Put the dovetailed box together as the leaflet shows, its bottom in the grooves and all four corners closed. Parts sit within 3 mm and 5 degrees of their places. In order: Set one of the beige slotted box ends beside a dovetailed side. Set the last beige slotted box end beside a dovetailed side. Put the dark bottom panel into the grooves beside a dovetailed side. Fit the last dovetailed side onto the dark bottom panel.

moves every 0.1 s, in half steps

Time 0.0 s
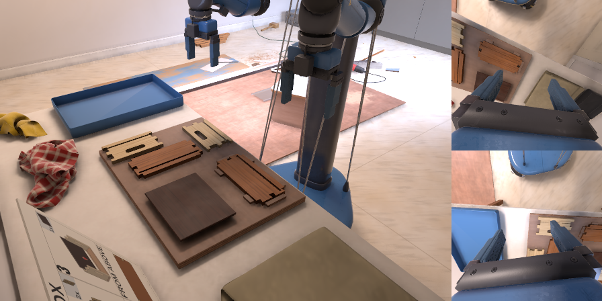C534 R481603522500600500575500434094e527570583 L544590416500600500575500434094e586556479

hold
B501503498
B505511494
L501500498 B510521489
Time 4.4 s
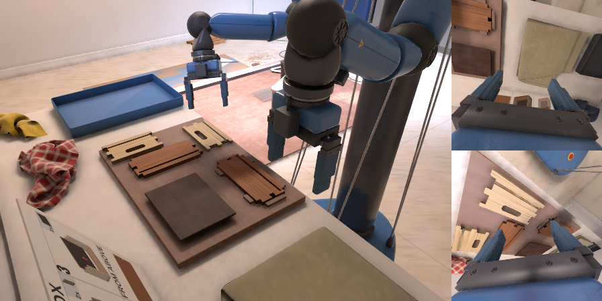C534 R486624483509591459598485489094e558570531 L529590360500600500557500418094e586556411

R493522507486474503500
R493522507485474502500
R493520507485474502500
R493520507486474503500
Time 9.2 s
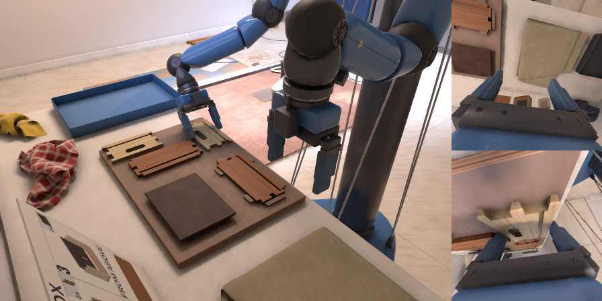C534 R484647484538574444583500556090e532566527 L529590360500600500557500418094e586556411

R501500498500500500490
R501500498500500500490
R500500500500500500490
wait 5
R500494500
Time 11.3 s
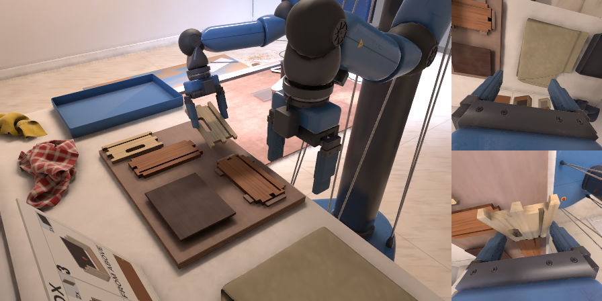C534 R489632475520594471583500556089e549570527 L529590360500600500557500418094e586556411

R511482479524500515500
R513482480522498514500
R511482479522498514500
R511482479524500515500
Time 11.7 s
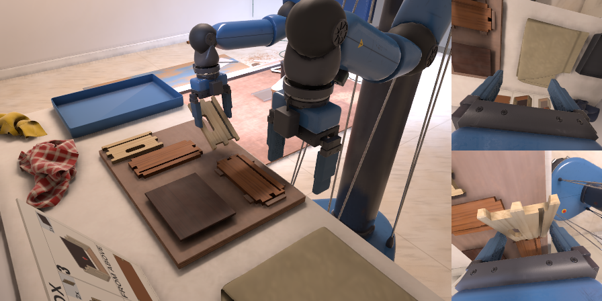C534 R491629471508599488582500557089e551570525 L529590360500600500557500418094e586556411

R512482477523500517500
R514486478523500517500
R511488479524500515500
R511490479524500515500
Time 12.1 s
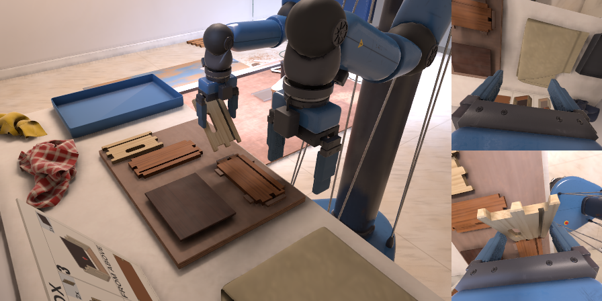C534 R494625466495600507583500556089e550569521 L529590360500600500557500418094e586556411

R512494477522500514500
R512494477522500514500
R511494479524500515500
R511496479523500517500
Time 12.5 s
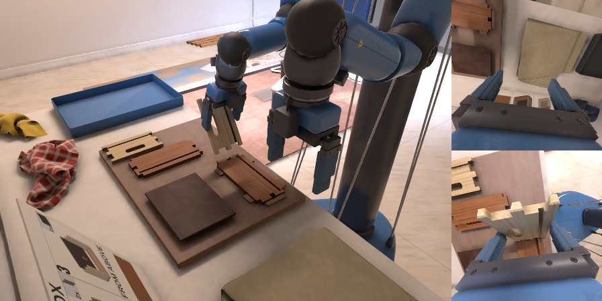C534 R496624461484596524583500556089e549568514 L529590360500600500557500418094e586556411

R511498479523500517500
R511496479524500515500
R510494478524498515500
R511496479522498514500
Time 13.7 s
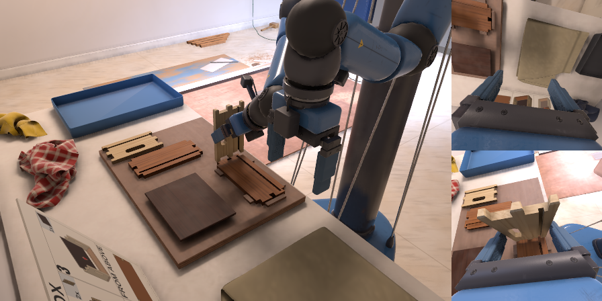C534 R503625448458567561582499557089e547555484 L529590360500600500557500418094e586556411

hold
hold
R500500500
R500504500499500502500
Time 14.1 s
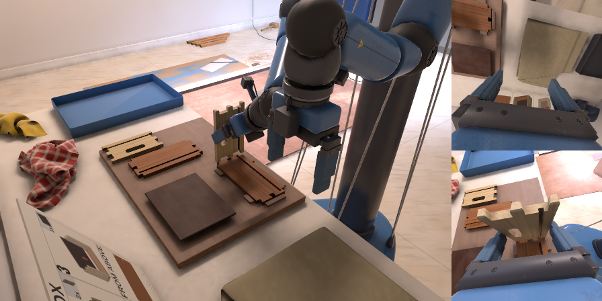C534 R503625448458567561582500557089e547555484 L529590360500600500557500418094e586556411

R500506500
R499506502
R499504502
R500502500
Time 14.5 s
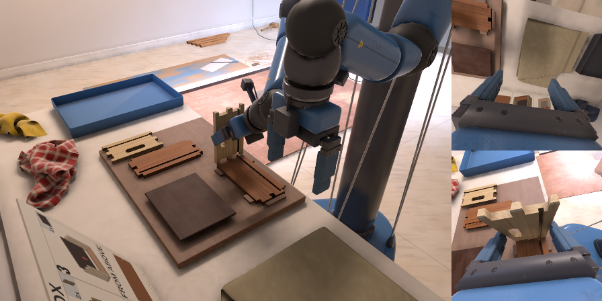C534 R502627449458567561582500557089e547555483 L529590360500600500557500418094e586556411

R500502500
R500502500
R500504500
hold
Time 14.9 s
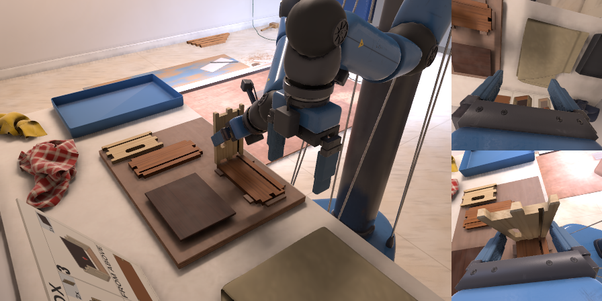C534 R502627448458567562582500557089e547554482 L529590360500600500557500418094e586556411

R500506500
R500510500
R500500500500500500500
hold
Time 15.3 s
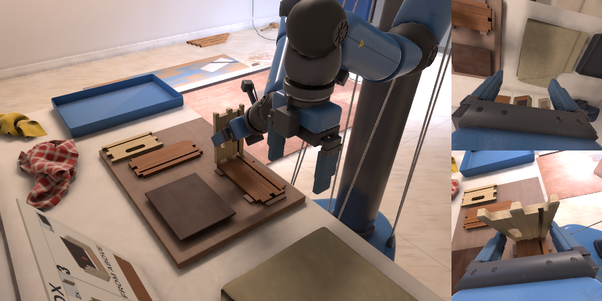C534 R502627448458566562582500557089e546554481 L529590360500600500557500418094e586556411

hold
hold
hold
R502498501
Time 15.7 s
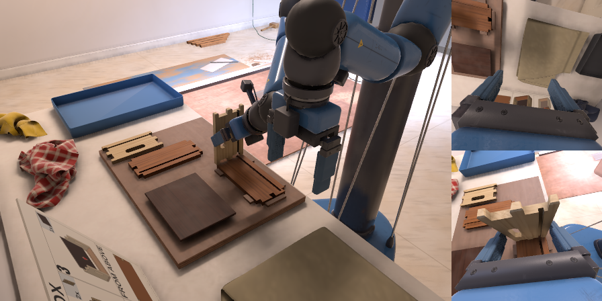C534 R502627448458567562582500557089e546554482 L529590360500600500557500418094e586556411

R502498501497500501500
R501500503
hold
R501502503499498502500
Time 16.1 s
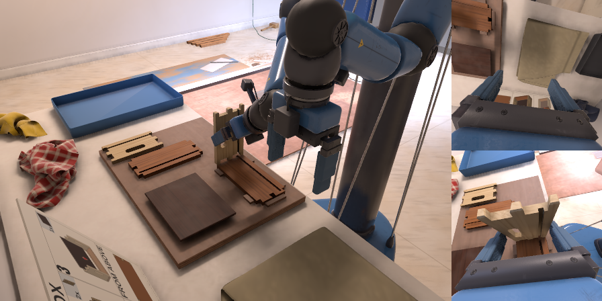C534 R502627448458567561582501557089e547555483 L529590360500600500557500418094e586556411

R501504503
R501506503500500500500
hold
R501508503
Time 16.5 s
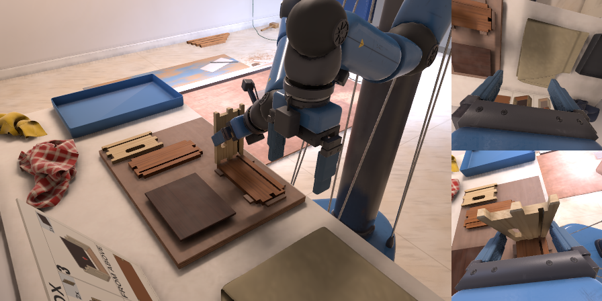C534 R502627448457567561582501557089e547555483 L529590360500600500557500418094e586556411

R501510503
hold
R500512504
R500514504
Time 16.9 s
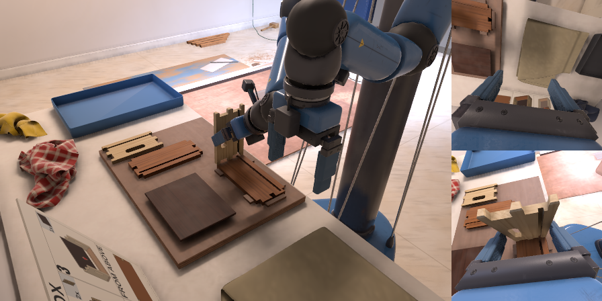C534 R502627448457566561582501557089e547555482 L529590360500600500557500418094e586556411

hold
R499500502498500499500
hold
R499500502
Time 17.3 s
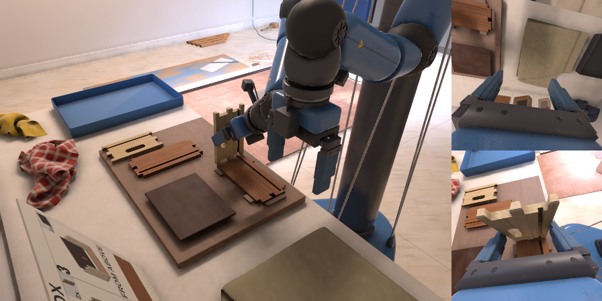C534 R502627448457567561582501557089e547555483 L529590360500600500557500418094e586556411

hold
hold
hold
R501500503
R501498503
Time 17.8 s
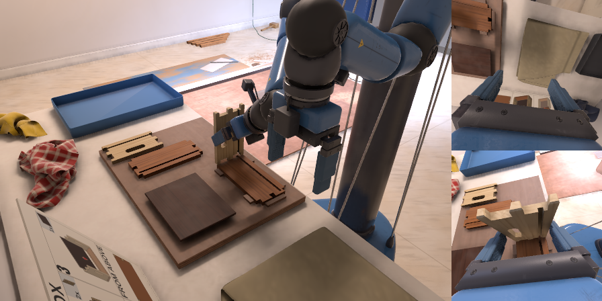C534 R503627449457567561582501557089e547556484 L529590360500600500557500418094e586556411

hold
R499498502
R498498503
R499498502
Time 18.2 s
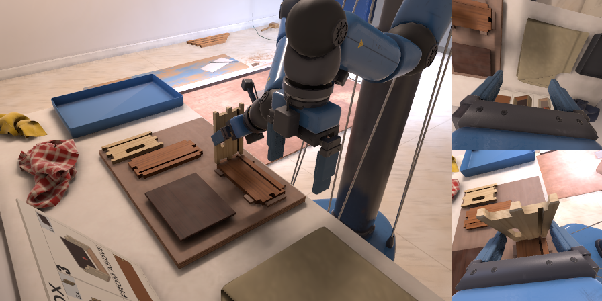C534 R502627449457567561582501557089e547556484 L529590360500600500557500418094e586556411

hold
R500502500
hold
R500502500
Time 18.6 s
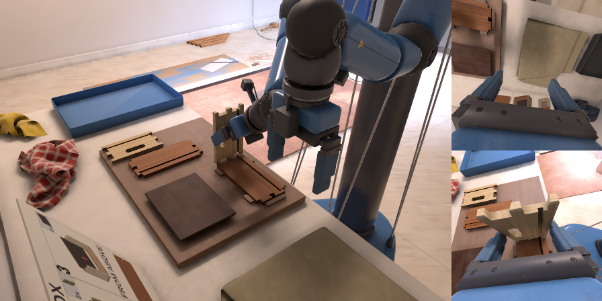C534 R502627449457567561582501557089e547556484 L529590360500600500557500418094e586556411

R500502500
R502502501
R502502501
R502504501
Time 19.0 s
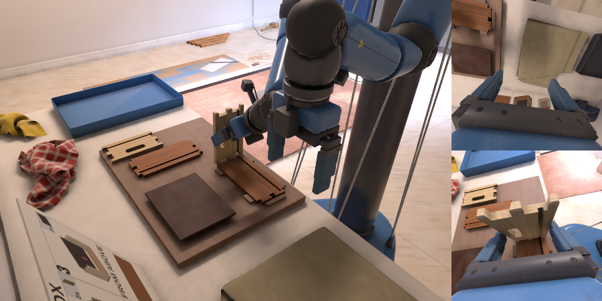C534 R502627449457567561582501557089e547555484 L529590360500600500557500418094e586556411

R502506501
hold
R499502502
hold
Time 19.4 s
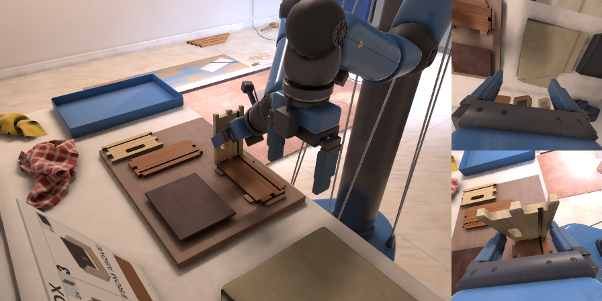C534 R502628449457567560582501557089e547555484 L529590360500600500557500418094e586556411

R500502500
R502504501502500501500
R500504500
R499504502
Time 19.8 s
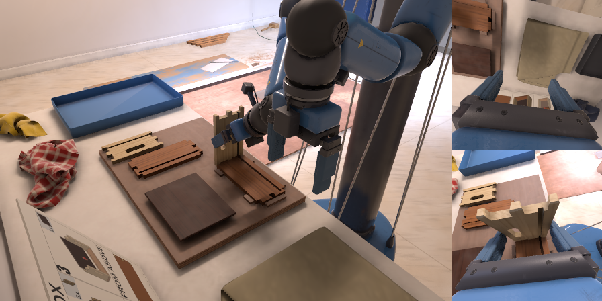C534 R502629449457567561582501557089e547554482 L529590360500600500557500418094e586556411

R499504502
R499504502
R499504502
R499504502
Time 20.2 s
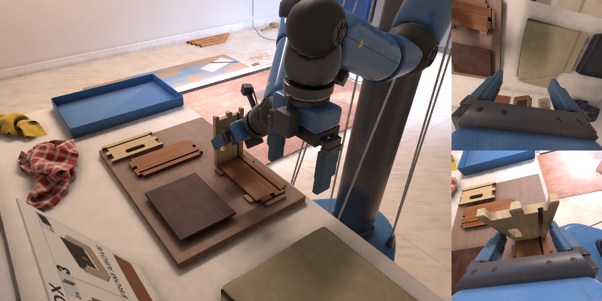C534 R502630449457567561582501557089e546554482 L529590360500600500557500418094e586556411

R499504502
R499506502
hold
R499508502
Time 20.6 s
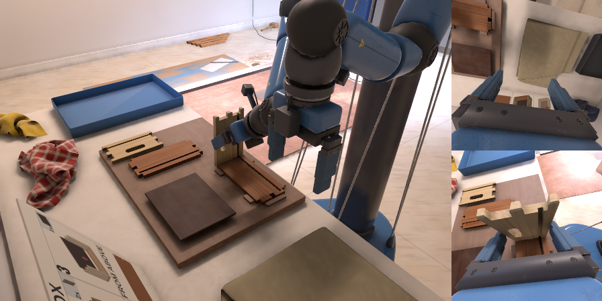C534 R502630449457566561582501557089e546553481 L529590360500600500557500418094e586556411

hold
hold
R499510502
R499512502
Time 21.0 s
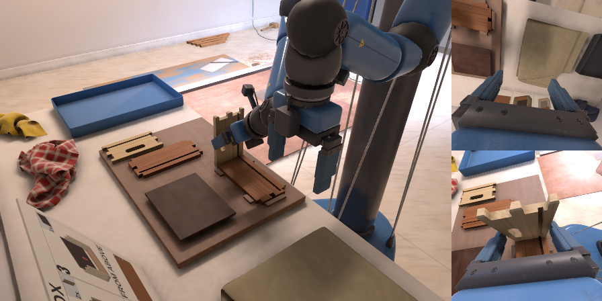C534 R502630449457566562582501557089e546553480 L529590360500600500557500418094e586556411

R499514502
R499516502
hold
hold
hold
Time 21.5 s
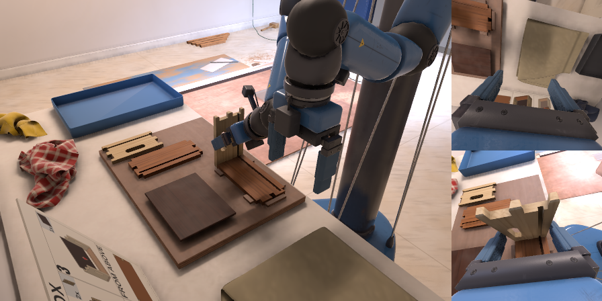C534 R502630449456565562582501557089e546552479 L529590360500600500557500418094e586556411

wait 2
R499508502
R499506502
R499502502
R499500502
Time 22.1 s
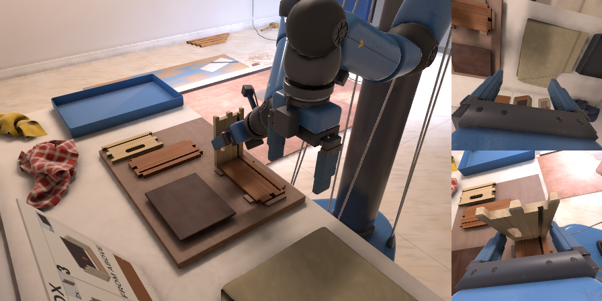C534 R502630449457566561582501557089e546553481 L529590360500600500557500418094e586556411

R499496502
R499494502
R500494500
hold
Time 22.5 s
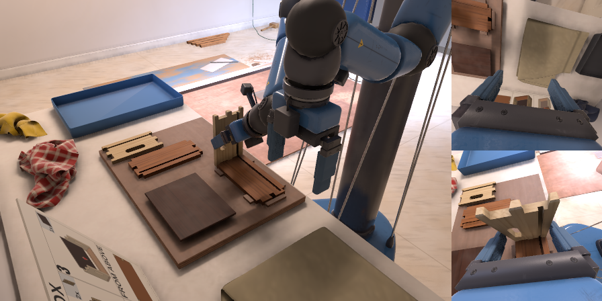C534 R502630449457567561582501557089e546554482 L529590360500600500557500418094e586556411

hold
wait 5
R501500498
hold
hold
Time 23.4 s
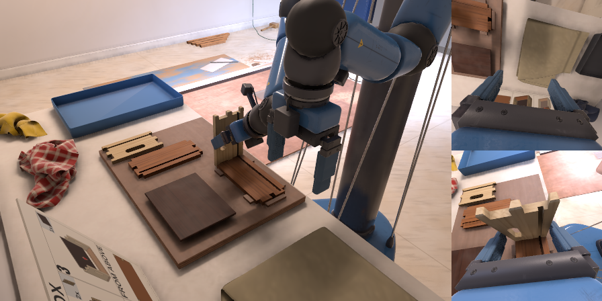C534 R502630449457567561582501557089e546554482 L529590360500600500557500418094e586556411

R501500498
R501502498
R500502500
R500504500
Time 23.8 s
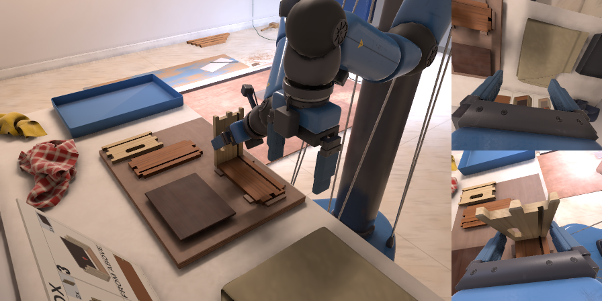C534 R502630449457567561582501557089e546553481 L529590360500600500557500418094e586556411

R502504501
R502504501
R500506500
R500508500
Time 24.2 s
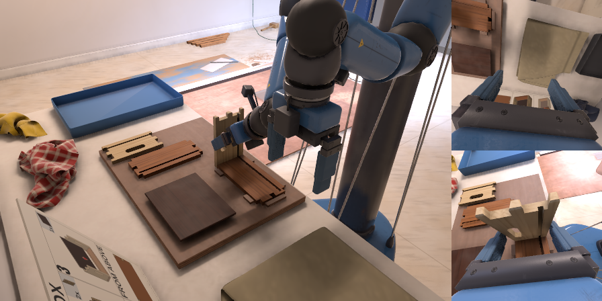C534 R502630449457566562582501557089e546553480 L529590360500600500557500418094e586556411

R501510503
R501512503
hold
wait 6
R499508502
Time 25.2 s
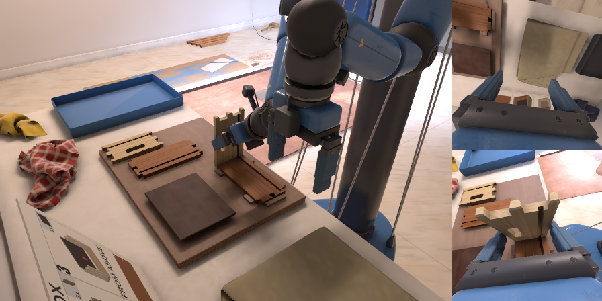C534 R502630449456565562582501557089e546552479 L529590360500600500557500418094e586556411

R499506502
R499502502
R501498503
R501496503
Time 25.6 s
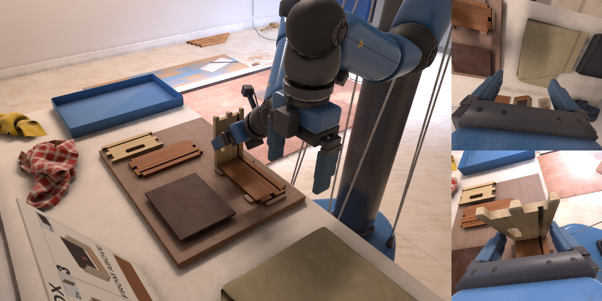C534 R502630449457567561582501557089e546554481 L529590360500600500557500418094e586556411

R499494502
hold
R502496501
R502498501
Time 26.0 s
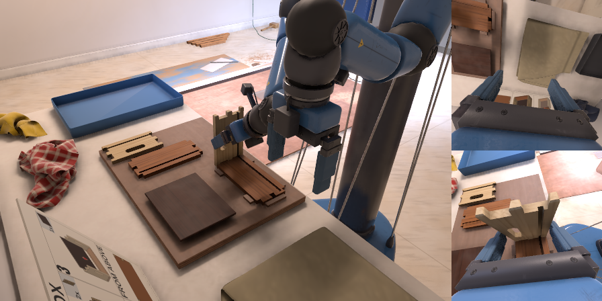C534 R502629449457567561582501557089e547554482 L529590360500600500557500418094e586556411

hold
hold
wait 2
R500496500
R500494500
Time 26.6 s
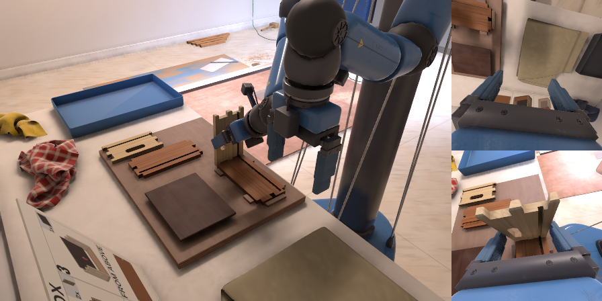C534 R502629449457567561582501557089e547554482 L529590360500600500557500418094e586556411

R500492500
R500488500
R502488501
R500490500
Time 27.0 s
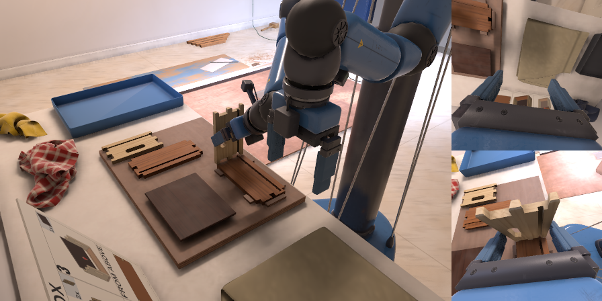C534 R502627449457567561582501557089e547555484 L529590360500600500557500418094e586556411

hold
R500502500
R502506501
R500506500
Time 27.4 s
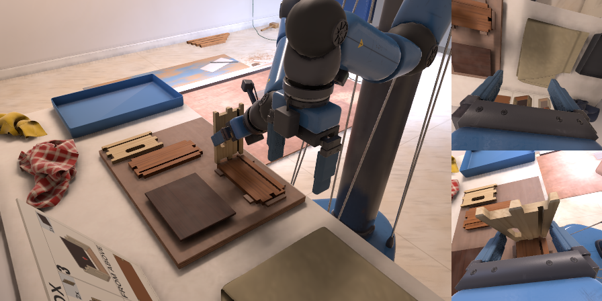C534 R502627449457567561582501557089e547555483 L529590360500600500557500418094e586556411

R500506500
R502504501
R502504501
R500506500
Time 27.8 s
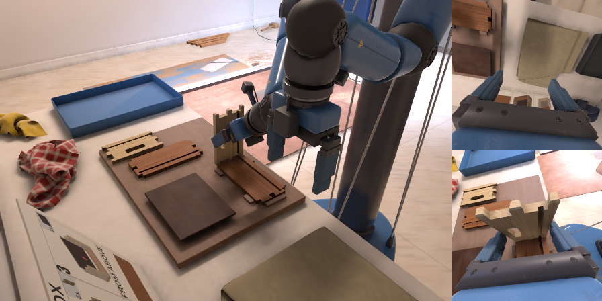C534 R502629449457567561582501557089e547555483 L529590360500600500557500418094e586556411

R501506498
R501506498
R500506500
R500506500
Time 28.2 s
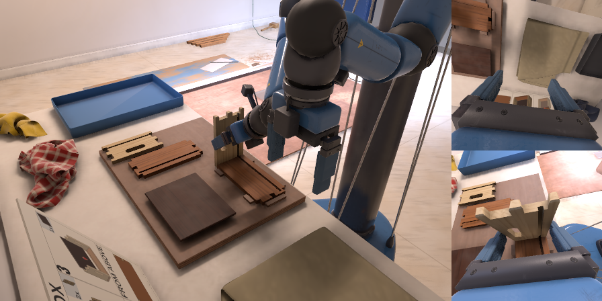C534 R502630449457567561582501557089e546554481 L529590360500600500557500418094e586556411

R502506501
R500508500
R500510500
R501512503
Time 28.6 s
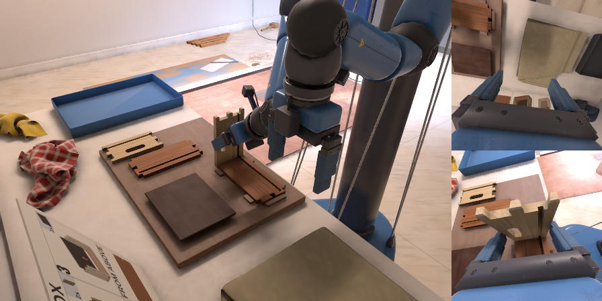C534 R502630449457566562582501557089e546552479 L529590360500600500557500418094e586556411

hold
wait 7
R499510502
R499506502
R499504502
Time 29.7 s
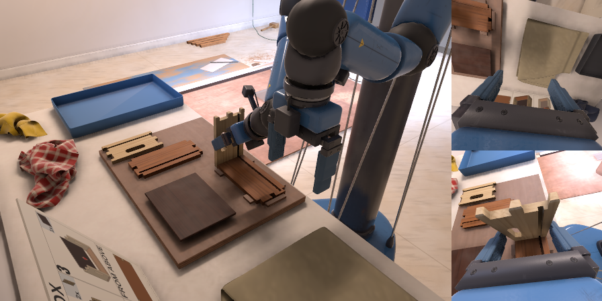C534 R502630449457566562582501557089e546552479 L529590360500600500557500418094e586556411

R501500503
hold
hold
hold
hold
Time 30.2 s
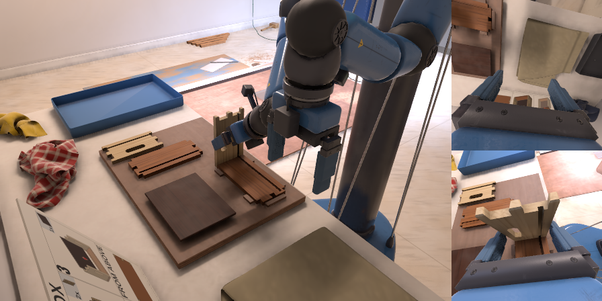C534 R502630449457567561582501557089e546554481 L529590360500600500557500418094e586556411

hold
R500498500
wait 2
R500498500
hold
R499498502
hold
R500498500
hold
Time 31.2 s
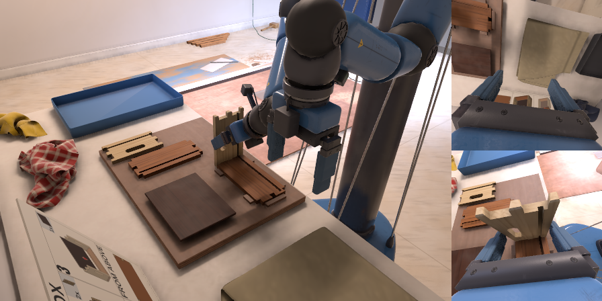C534 R502630449457567561582501557089e546554481 L529590360500600500557500418094e586556411

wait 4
R500498500
hold
hold
hold
R501502498
hold
